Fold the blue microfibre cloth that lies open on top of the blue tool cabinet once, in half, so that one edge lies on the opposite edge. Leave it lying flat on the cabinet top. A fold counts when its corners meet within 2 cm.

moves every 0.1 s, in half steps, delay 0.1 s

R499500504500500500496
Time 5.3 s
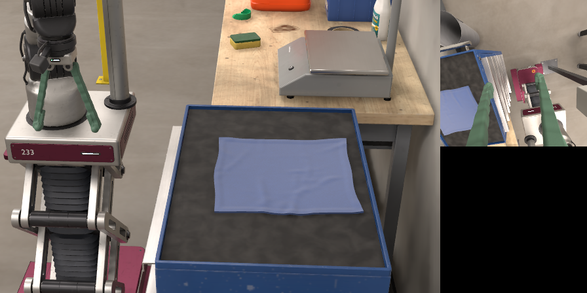C530 R427671569500600501400500505096e405591656

R511502507500498500500
R526508510500492500492
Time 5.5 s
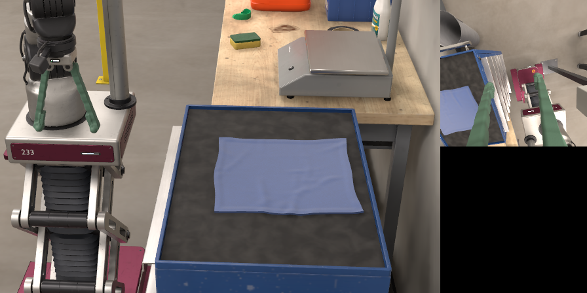C530 R427672569500600501400500505092e405591656

R548516513500486500500
R568524518500480500490
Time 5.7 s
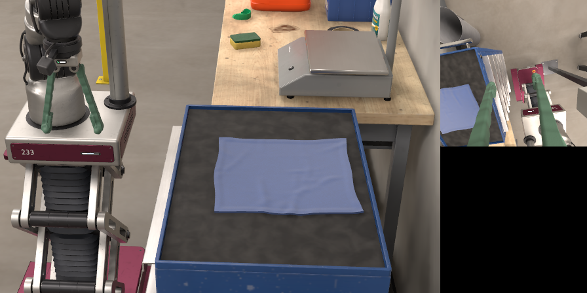C530 R430673570500600501400500501084e405591656

R583532521498476500500
R592536521498474500490
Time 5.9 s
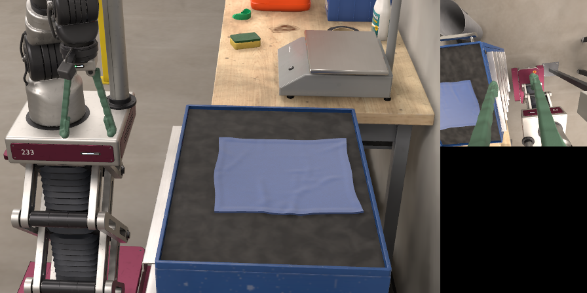C530 R438676572500600501400500493074e407592655

R593538524500472500500
R591542523500472500491
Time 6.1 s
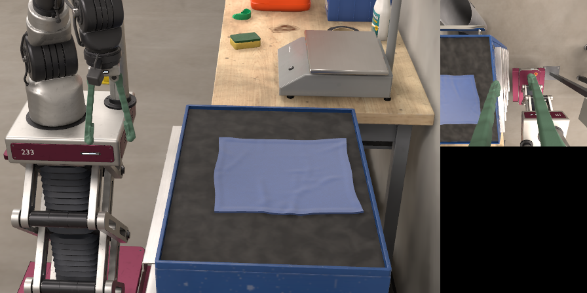C530 R451681574499600501402499480064e413594653

R592544521499474498500
R591544523499474498492
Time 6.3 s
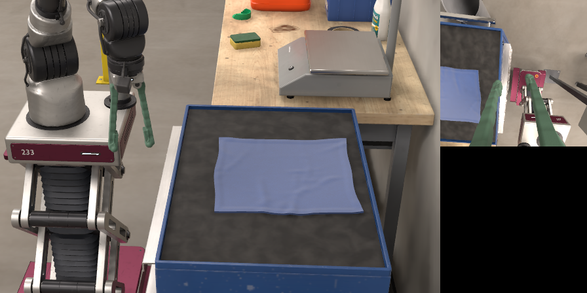C530 R459685576499600501404500472055e415595652

R591546523498472500500
R588548520500472500500
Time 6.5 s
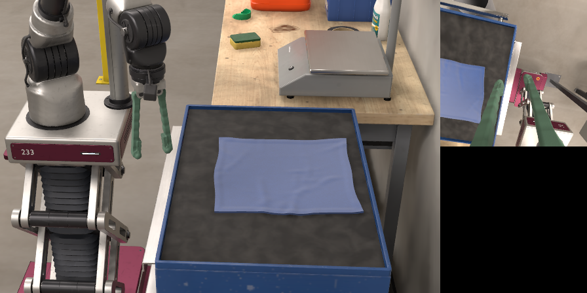C530 R471692579499600500408500460047e422599649

R587554522500472498500
R581554521499474498500
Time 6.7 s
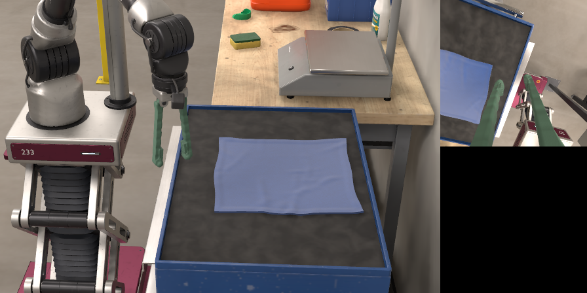C530 R481698580499600501413500450047e427602646

R581558521499472498500
R577562520498472500500
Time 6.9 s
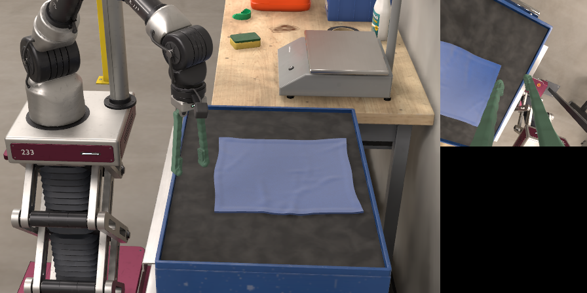C530 R490704583500600501419500442047e432606643

R570568518498478500500
R558564515499486498500
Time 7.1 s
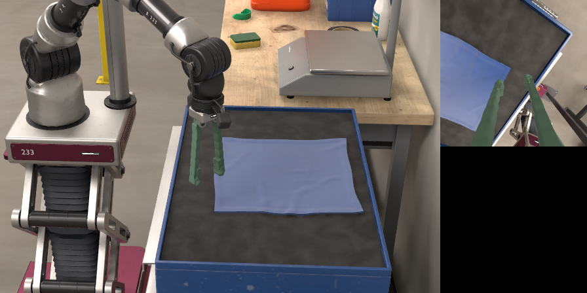C530 R496710584499600500424500435047e435609642

R540554511499492498500
R525540508
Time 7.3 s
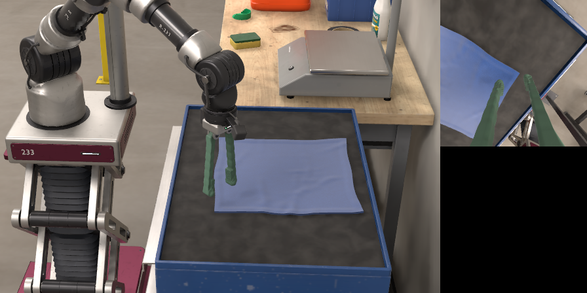C530 R502717585500600500427500432047e440614640

R513524507
R503508505
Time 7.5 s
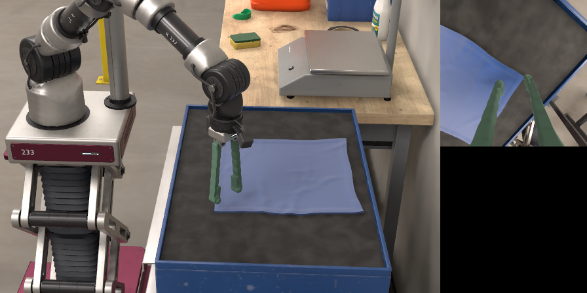C530 R504721586500600500427500432047e443616639

hold
hold
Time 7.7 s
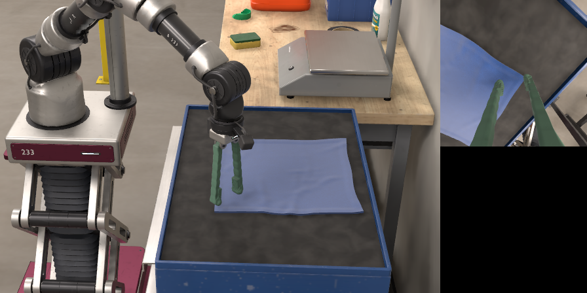C530 R504722586500600500427500432047e444617638

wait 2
R499498504
R499498506
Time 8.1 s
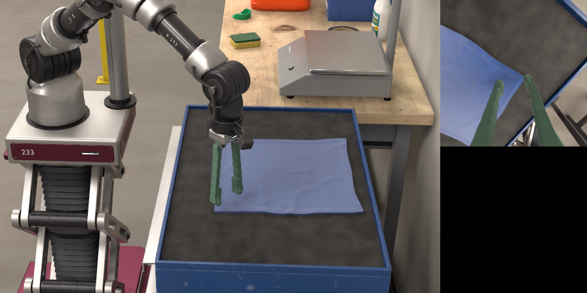C530 R504722586500600500427500432047e443617639

hold
hold
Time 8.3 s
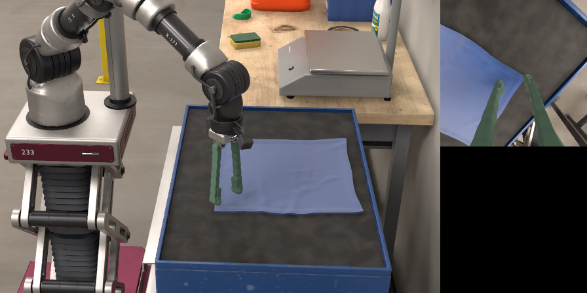C530 R504721586500600500427500432047e443617639

hold
R501500504
R501504504
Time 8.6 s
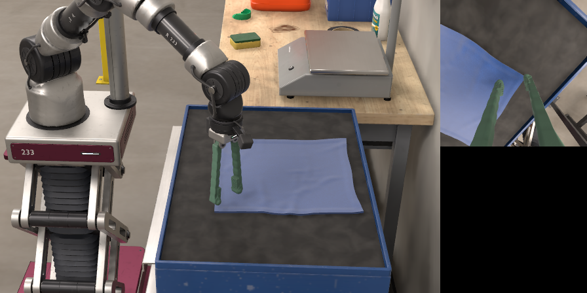C530 R504722586500600500427500432047e443617639

R499508506
R499508506
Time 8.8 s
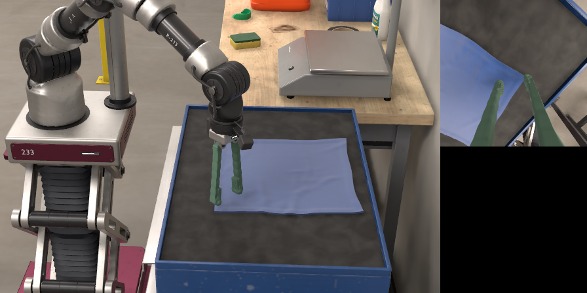C530 R504722586500600500427500432047e444617639

R499508506
R499508506
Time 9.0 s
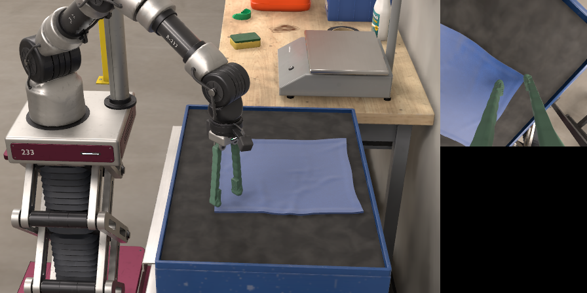C530 R504723586500600500427500432047e444617639

R499508506
R499508506
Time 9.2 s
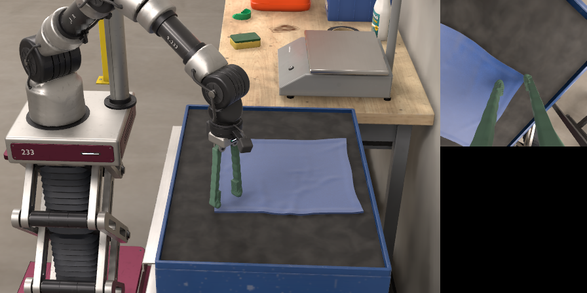C530 R504724587500600500427500432047e444617639

R499508506
R499508506
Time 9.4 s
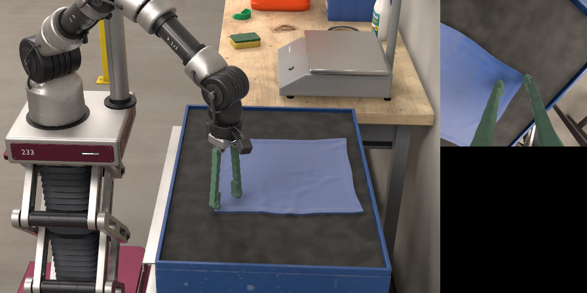C530 R504726587500600500427500432047e444617638

R501510504
R501510504
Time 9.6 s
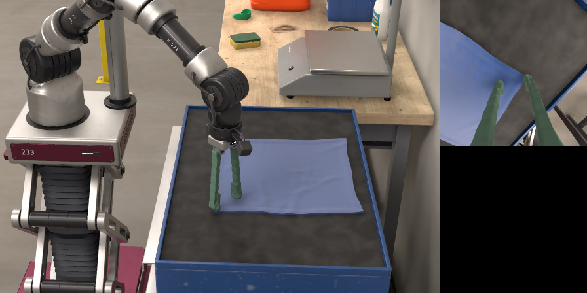C530 R504727587500600500427500432047e444618638

R499508504
R499508504
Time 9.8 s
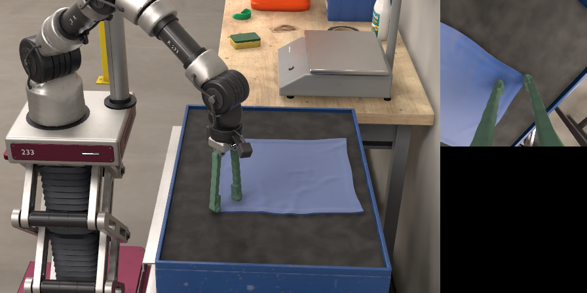C530 R504727587500600500427500432047e445618638

R499512504
R500500502
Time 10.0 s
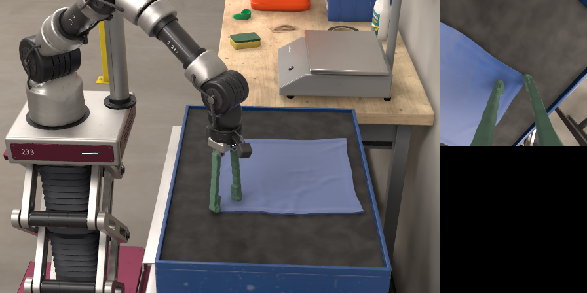C530 R504728587501600500427500432047e445618638

hold
hold
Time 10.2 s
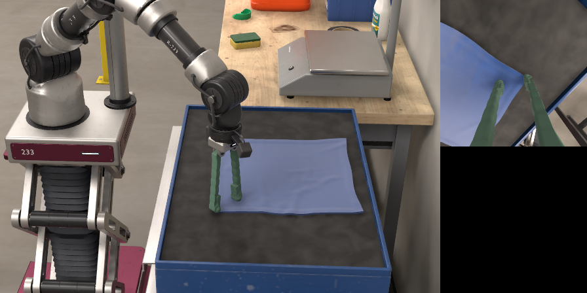C530 R504727587500600500427500432047e444618638

R499500504
hold
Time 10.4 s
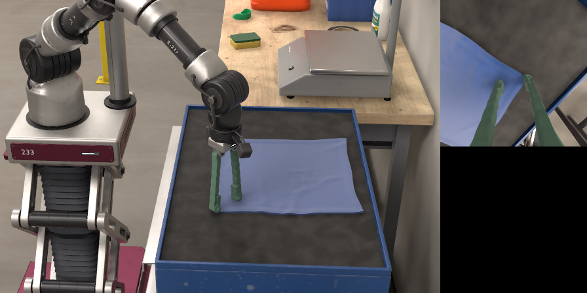C530 R504727587501600500427500432047e444618638

hold
R503502507500500500486
R507502512500500500490
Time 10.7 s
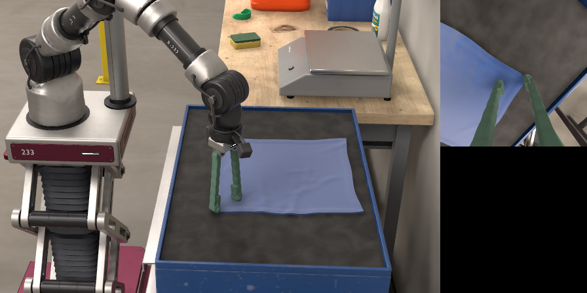C530 R504727587500600500427500432047e444618638

R509502512500500500490
R509504512500500502490
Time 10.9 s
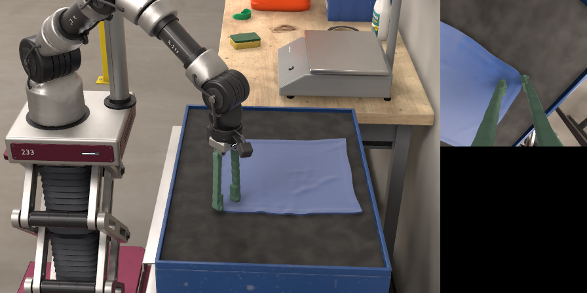C530 R505727588501600500427501432034e445618638

R511504513500500502490
R509506512500500500490
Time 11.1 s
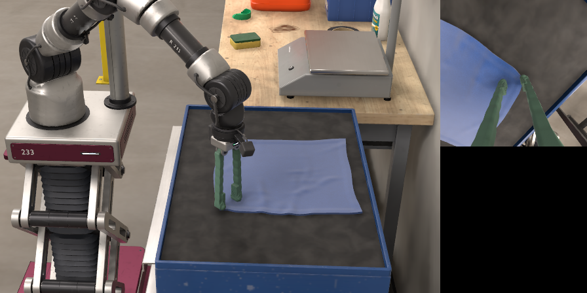C530 R506727589500600500427500432024e446618639

R506506510500500500490
R503504507500500500490
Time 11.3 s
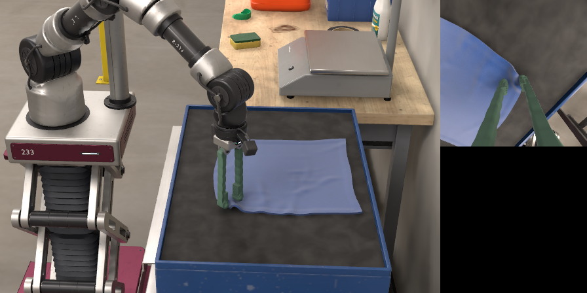C530 R507727590500600500427500432025e446618639

R499504504500500500492
R499506504500500500492
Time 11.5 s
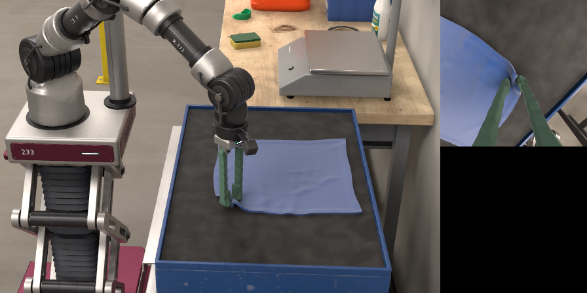C530 R507727590500600500427500432012e446618639

R500504502500500500495
hold
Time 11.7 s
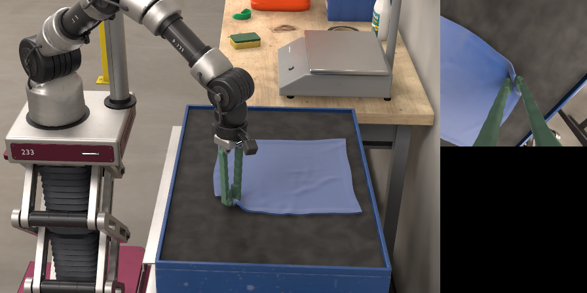C530 R507727590501600500427500432007e446618639

hold
hold
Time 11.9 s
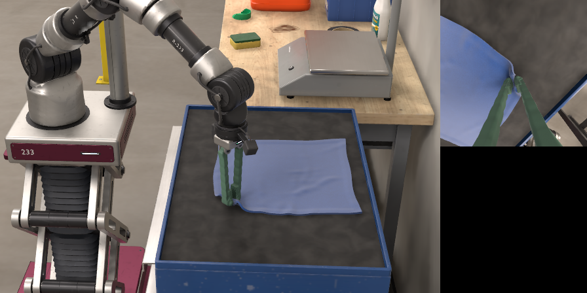C530 R507727590501600500427501432004e446618639

hold
R500492508500496502500
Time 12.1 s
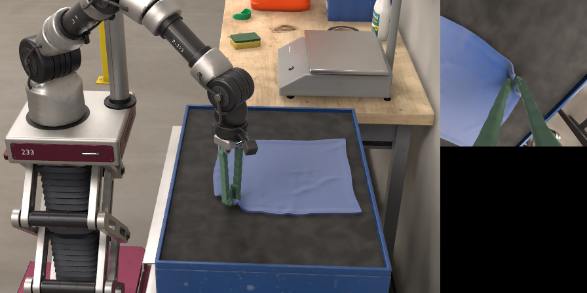C530 R507727590501600500427501432003e446618639

R501478513500490502500
R504466519500482500500
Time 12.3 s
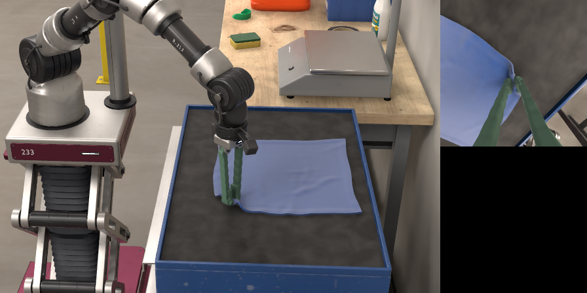C530 R507726591500600500428500430003e446617640

R507458524500474500500
R509454531500466500500
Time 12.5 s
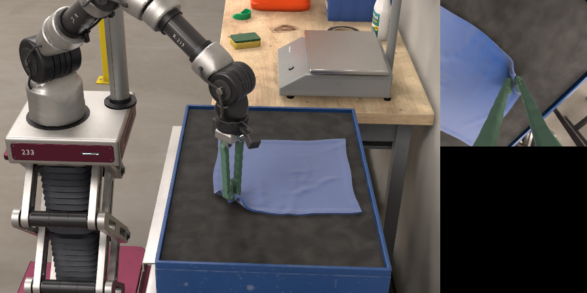C530 R508722593500600500434500425003e444615641

R509456539500464502500
R510456543500464502500
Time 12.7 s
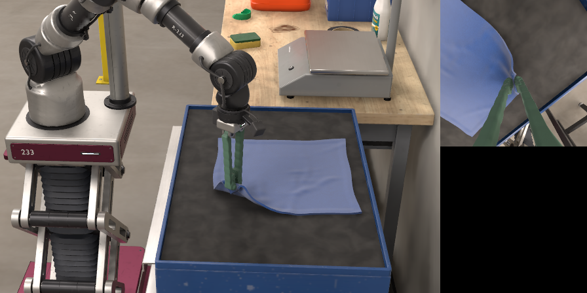C530 R509717596500600500445500416003e443612644

R512458546500464500500
R512460546500464500500
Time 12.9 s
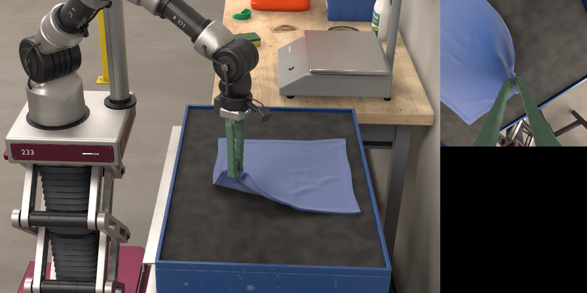C530 R509714599500600500454500411003e442611645

R511460550500464500500
R510466554501464502500
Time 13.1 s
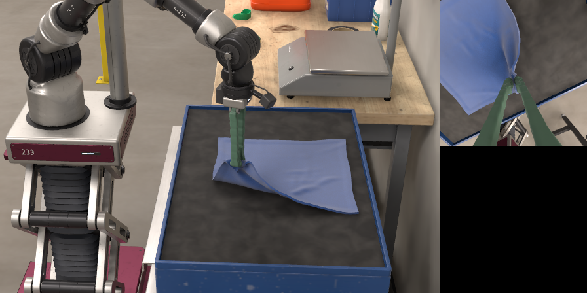C530 R511709604500600499467500406003e441609647

R510476556501464502500
R509486558500464500500
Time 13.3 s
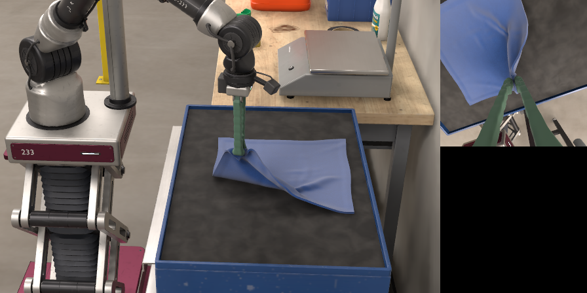C530 R512705610500600500480500402003e440607649

R506494561500464500500
R504496564500462500500
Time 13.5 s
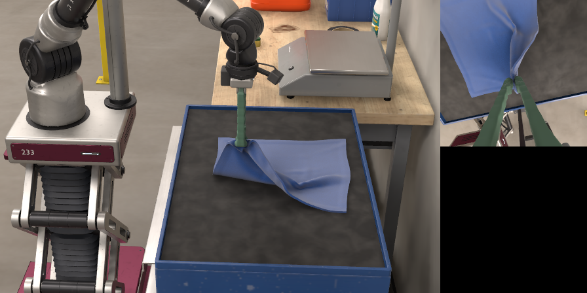C530 R513704615500600500494500400003e439605651

R502500564500462500500
R498506561500464500500
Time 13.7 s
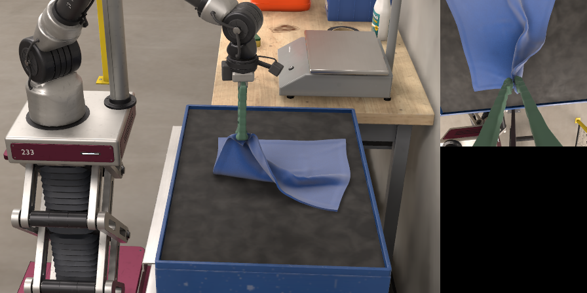C530 R513704622500600500509499400003e439604654

R497512559500464502500
R497518557500464502500
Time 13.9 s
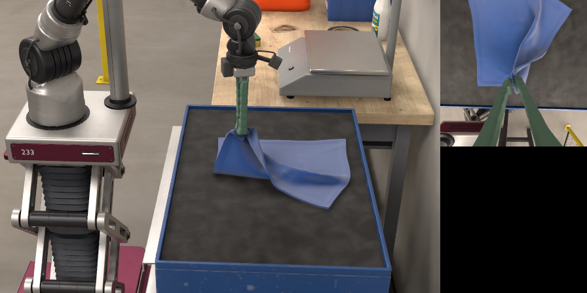C530 R513704629500600499523499403003e438602655

R495522558502464500500
R493526558502464500500
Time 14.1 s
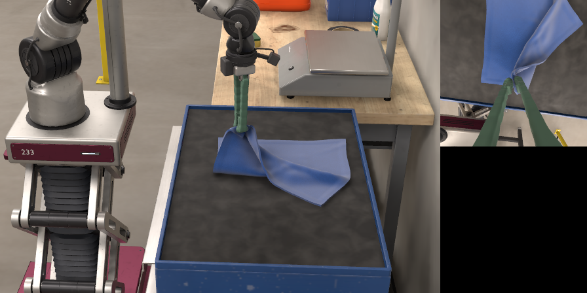C530 R512707636500600499539500408003e438601657

R492528552500464500500
R494532546500466500500
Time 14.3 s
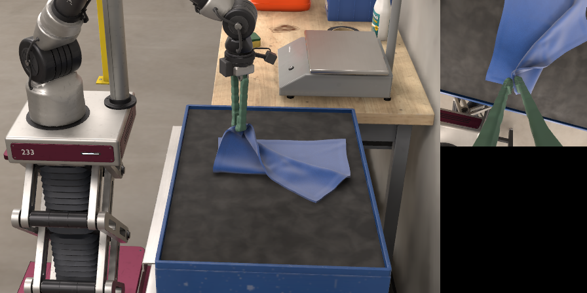C530 R512709641500600500548500412003e438601657

R494532536500470500500
R496526526500480500500
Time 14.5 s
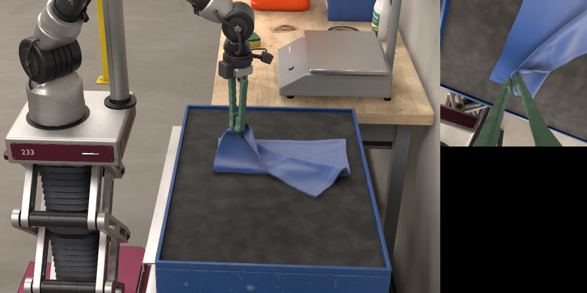C530 R511714647500600500562500421003e439602658

R498520518500488500500
R498512510500494500500
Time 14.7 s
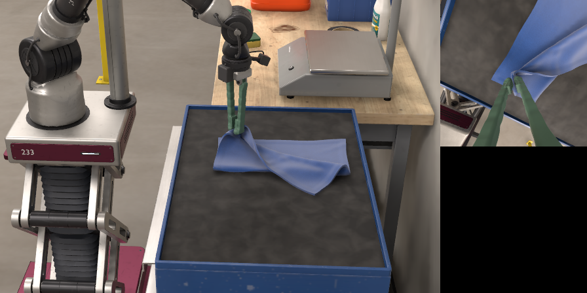C530 R510716648500600499566500425003e439602658

hold
hold
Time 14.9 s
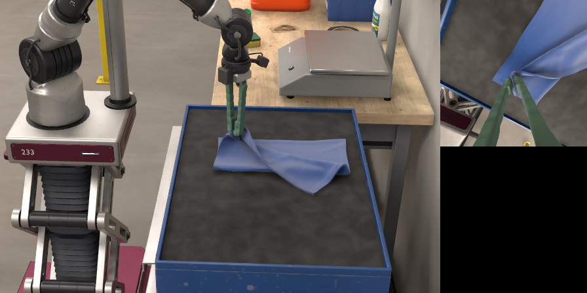C530 R510717649500600500568500427003e440602657

hold
R501498504
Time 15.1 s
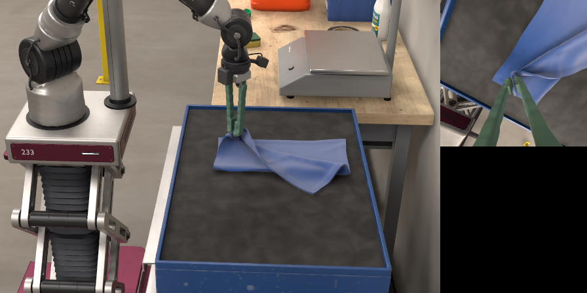C530 R510717649500600500568500427003e440602657

hold
hold
